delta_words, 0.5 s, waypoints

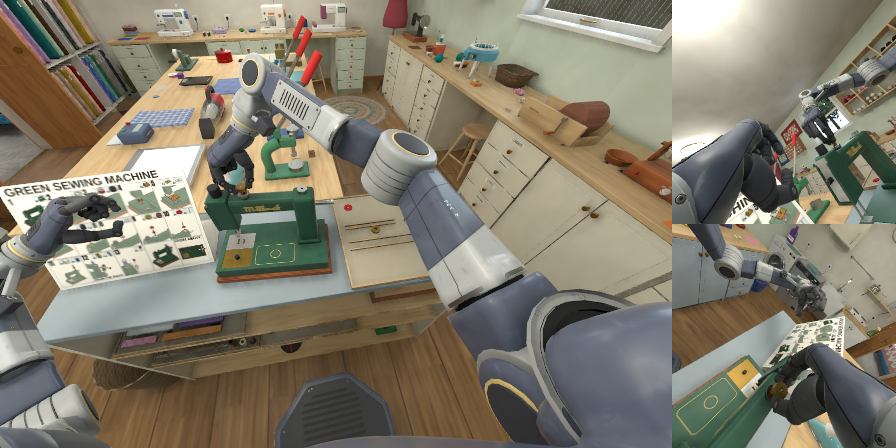R -232 355 417, 0 100 -1, -92 0 -40, 18, tips 15 27 124, 24 59 125, 6 60 126, -9 40 62, -20 39 56. L -450 353 322, 68 41 61, -29 91 -29, 12, tips 17 -28 106, 17 -66 108, 6 -43 74, -10 -40 66, -21 -39 59. Base. Head -11 50. Camera 626, 0 77 64, 100 0 0

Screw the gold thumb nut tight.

R away 1 cw 12 close 15t501516495i498493497m500490495r499500496l500501496 L right 0t500500500i500500500m500499499r500500500l500500499 B500500500 E503500
